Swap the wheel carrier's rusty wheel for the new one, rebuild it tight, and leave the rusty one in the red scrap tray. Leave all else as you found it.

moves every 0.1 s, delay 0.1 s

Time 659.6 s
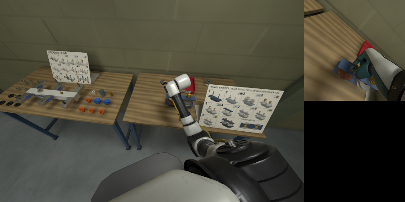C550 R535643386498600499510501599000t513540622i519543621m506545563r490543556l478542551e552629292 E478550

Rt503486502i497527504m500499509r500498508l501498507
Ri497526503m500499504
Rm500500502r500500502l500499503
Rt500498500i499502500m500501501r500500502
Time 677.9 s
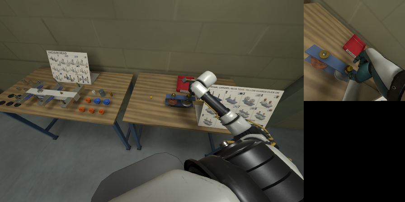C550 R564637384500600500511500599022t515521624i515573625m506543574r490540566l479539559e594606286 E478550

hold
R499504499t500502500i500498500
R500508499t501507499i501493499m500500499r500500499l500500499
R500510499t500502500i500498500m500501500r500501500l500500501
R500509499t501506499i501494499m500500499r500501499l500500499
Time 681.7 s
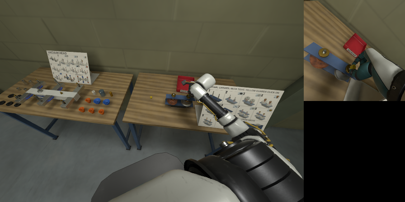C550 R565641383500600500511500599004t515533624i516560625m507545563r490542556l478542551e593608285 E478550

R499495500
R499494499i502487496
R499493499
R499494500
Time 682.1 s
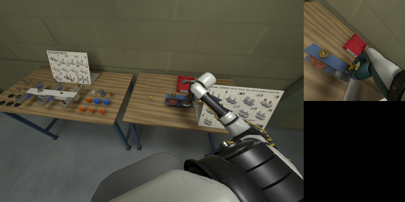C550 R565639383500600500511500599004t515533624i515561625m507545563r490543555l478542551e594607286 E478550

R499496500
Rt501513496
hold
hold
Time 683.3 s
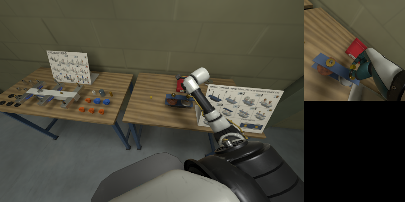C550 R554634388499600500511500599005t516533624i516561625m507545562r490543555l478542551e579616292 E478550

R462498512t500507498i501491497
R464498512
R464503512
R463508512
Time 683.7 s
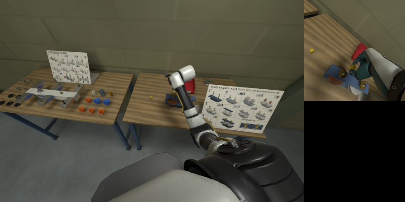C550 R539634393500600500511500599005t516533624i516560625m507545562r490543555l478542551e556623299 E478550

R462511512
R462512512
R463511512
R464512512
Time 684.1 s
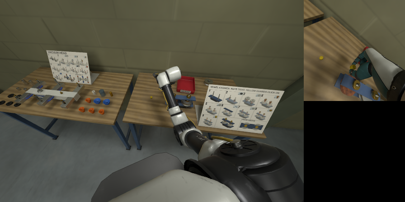C550 R524640398500600499511501599005t516532624i516560625m507545562r490543555l478542551e537624302 E478550

R471521511
R478532508
R481537507
R481536506
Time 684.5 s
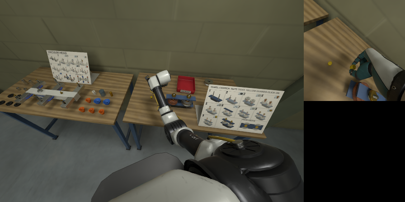C550 R513651403500600499511501599005t516532624i516560625m507545562r490543555l478542551e526622303 E478550

R487531503
R493526500
R497522499
R498520499
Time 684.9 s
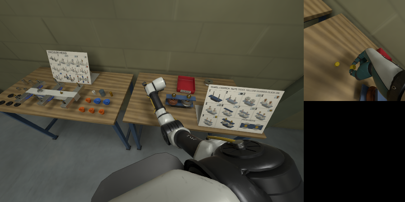C550 R508664405500600499511501599005t516532624i516560625m507545562r490543555l478542551e522622302 E478550

R499516499
R499511499
R500507499
R500506499
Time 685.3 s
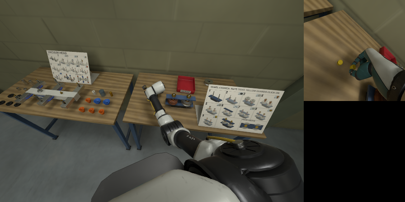C550 R507671405500600500511500599005t516532624i516560625m507545562r490543555l478542551e521622302 E478550

R500503499
R500500499
hold
hold
hold
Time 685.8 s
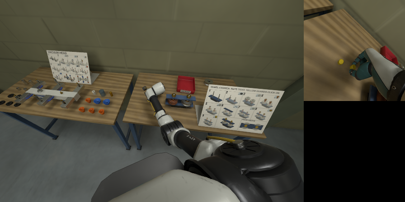C550 R507673405500600500511500599005t516532624i516560625m507545562r490543555l478542551e521622302 E478550

hold
R500497498
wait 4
R500499499
R500500499
R500500499
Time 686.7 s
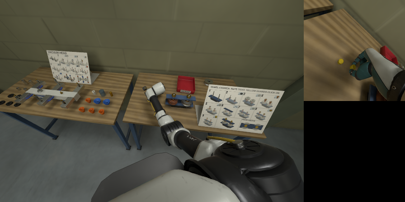C550 R508672404500600500511500599005t516532624i516560625m507545562r490543555l478542551e522622302 E478550

R499500499
R499500499
R499500498
R500500498
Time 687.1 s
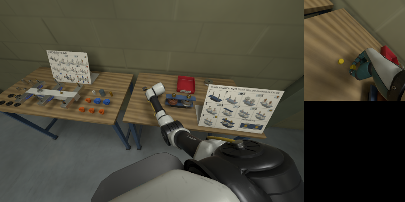C550 R508673405500600500511500599005t516532624i516560625m507545562r490543555l478542551e522622302 E478550

R500501498
hold
R499500499
R499498499t499508498i501493498
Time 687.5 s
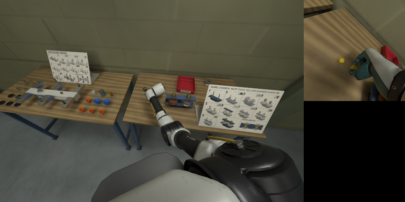C550 R508674404500600500511500599005t516532624i516560625m507545562r490543555l478542551e522622302 E478550

hold
hold
hold
hold
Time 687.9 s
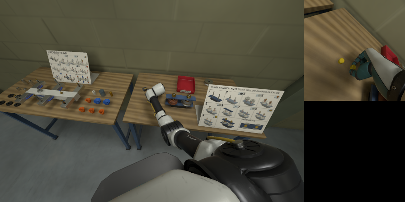C550 R508674404500600500511500599005t515532624i516560625m507545562r490543555l478542551e522622302 E478550

hold
R500498499t500504499i500496499
Rt500501500i500499500
Rt500498500i500502500
Rt500496500i500504500
Rt500491500i500509500m500500502r500499502l500499501
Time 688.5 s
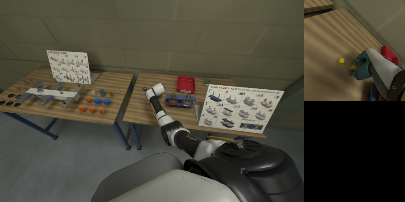C550 R508674405500600500511500599007t515531625i516561625m507545562r490543555l478542551e522622302 E478550

Rt500490500i499512500m500499505r500499504l500498504
Rt500493500i499511500m500500506r500498507l501498506
Ri500508500m500500506
Ri500501500m500500506
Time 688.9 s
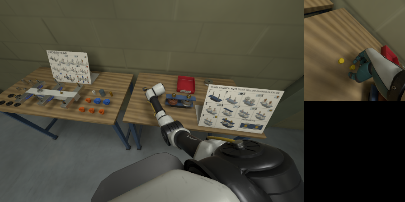C550 R508674405500600500511500599022t514522624i515573625m507544567r490541560l478540554e522622302 E478550

Ri500498500m500499505r500500502l500500502
Rt501500500i500497500r500500502
Ri500498500r500500502l500500502
Rr500500502
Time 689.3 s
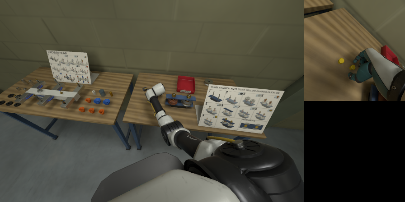C550 R508674405500600500511500599023t515521624i515573625m507543574r490540565l479539559e522622302 E478550

Rl500500501
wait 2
R499492499t500495500i500505500
R499487499
R500483499500499500500
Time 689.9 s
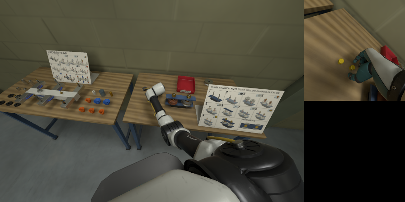C550 R508672405500600500511500599026t515519624i515576625m507543574r490540566l479539559e522622301 E478550

R500481498t500498500
R501475498
R501468497
R501465498
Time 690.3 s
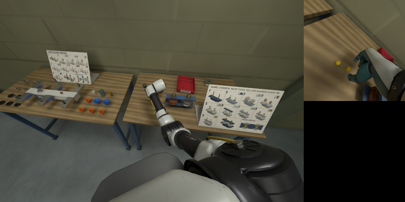C550 R508664404500600500510500599030t515516624i515578625m507543574r490540566l479539559e522622301 E478550

R502464497
R508463494
R516463489
R520463486
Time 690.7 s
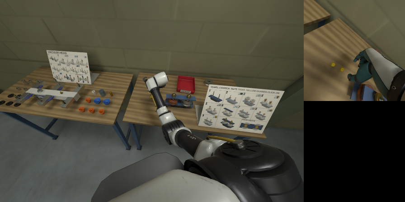C550 R510651403500600500510500599030t515516624i515578625m507543574r490540566l479539559e523622303 E478550

R521465486
R524476485
R527489484
R528495483
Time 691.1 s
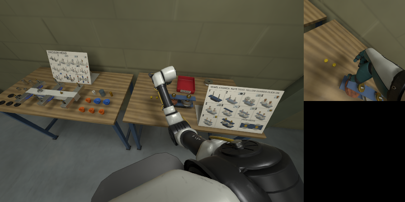C550 R520638397500600500510500599030t515516624i515578625m507543574r490540566l479539559e530623302 E478550

R528495483
R528494483
R526495483
R519498487
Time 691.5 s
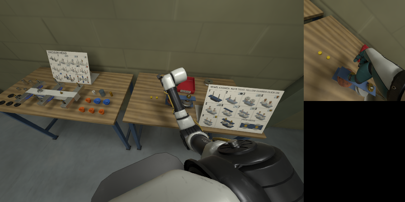C550 R531637391500600500510500599030t515516624i515578625m507543574r490540566l479539559e544626298 E478550

R511502492
R506503494
R505503494
R503501496
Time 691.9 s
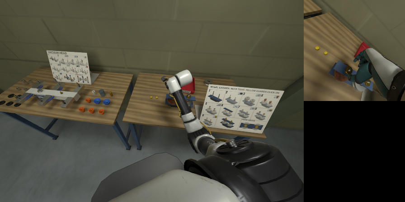C550 R537638387500600500510500599030t515516624i515578625m507543574r490540566l479539559e553627295 E478550

R501500498
hold
hold
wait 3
R500505499t500503500i500497500
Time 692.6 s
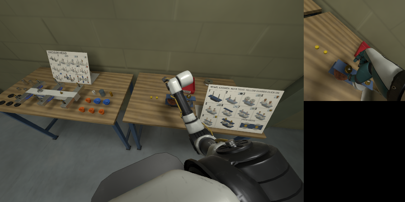C550 R538639387500600500510500599030t515516624i515578625m507543574r490540566l479539559e555627294 E478550

R500512499t501508499i501493499m500500498r500500498l500500499
R499515498t500503500i500498500m500500501r500500501l501500500
R499512498t500499500r500500501l500500501
R499509498t499497500
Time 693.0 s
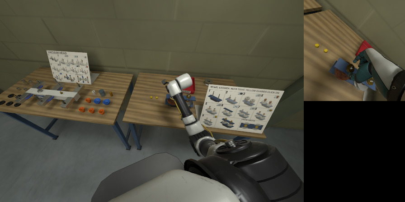C550 R538644387500600500510500599023t516520624i515574625m507543574r490540566l479539559e554628292 E478550

R499506499
hold
hold
hold
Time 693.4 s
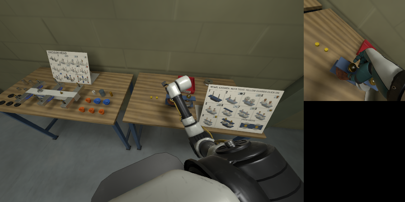C550 R538646387500600500510500599026t515518624i515575625m507543575r490540566l478539560e554628291 E478550

hold
hold
R499499499
R499500499
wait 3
Rt500505500i500495500
hold
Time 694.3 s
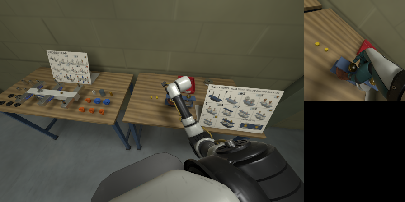C550 R538647387500600500510500599026t515518624i515575625m507543575r490540566l478539560e554629291 E478550

Ri500495500
Rt500504500i500495500
Ri500495500
Rt500503500i500495500
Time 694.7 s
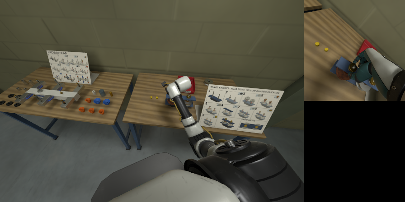C550 R538647387500600500510500599018t515524624i515569625m507543575r490540566l478539560e554629291 E478550

Rt500501500i500497499
Rt501507499i501492498m500500498r500500498l501500498
Rt501512497i502487496m500500497r500500497
Rt501513497i502486496m500500497r500500497l501500497
Rt501514497i502485496m500500497r500500497
Rm500500497r500500497l500500497
Rm500500497r500500497
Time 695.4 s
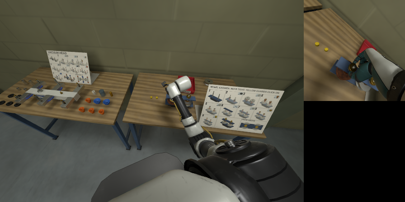C550 R538647387500600500510500599015t515525624i515567625m507543571r490540563l479539557e554629291 E478550

Ri502486496m500500497r500500497l500500498
Rt501509498i501490498m500500497r500500497l500501498
Rt501505499i501494499m500500497l500501498
Rm500500497r500501498
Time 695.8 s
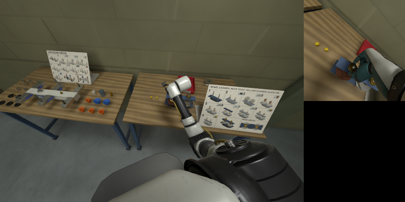C550 R538647387500600500510500599015t515525624i515567625m507544567r490540559l479540554e554629291 E478550

Rm500501498l500501499
Rr499502500
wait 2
Rt501506499i501492498
Rt501507499r500500499
hold
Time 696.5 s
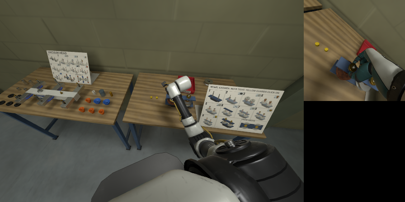C550 R538647387500600500510500599016t515525624i515567626m507544564r490542558l478541552e554629291 E478550

Ri501492498
Rt501508498i501491498m500500499r500501499l500500499
hold
hold
Rr500500499
Ri501490498m500501499
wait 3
R499498498500497500500
R499498498500491500500
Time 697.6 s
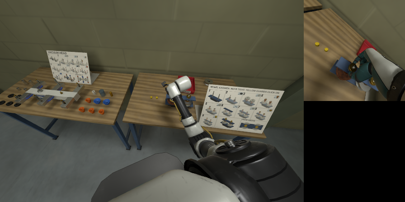C550 R538647387500600500510500600016t515525624i515567626m507545562r490543556l478541551e554629291 E478550

R499498499500486500500
R500498499500484500500t501510498i502489497
R500498499500484501500t500511498i502488497
R500498499500484501500
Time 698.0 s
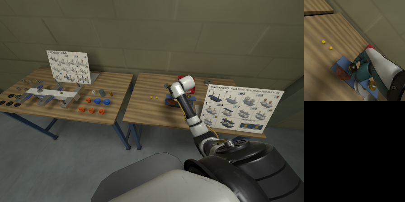C550 R538647387500600500490500600015t516526624i515567625m507545562r490543556l478541551e560627291 E478550

R499498499501483500500t499509498i502489497l500501500
R499498499501483500500t498510497i502488496
R499498499500484500500t498511497i502487496
R499498499500484500500
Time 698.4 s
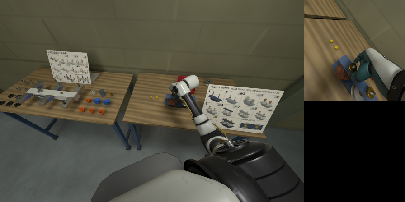C550 R538647387500600500470500595015t516526624i515566625m507545562r490543556l478542551e567624291 E478550

R499498499500484500500t498512497
R500498499500484500500i502486496
R500498499500484500500
R500498499500484501500
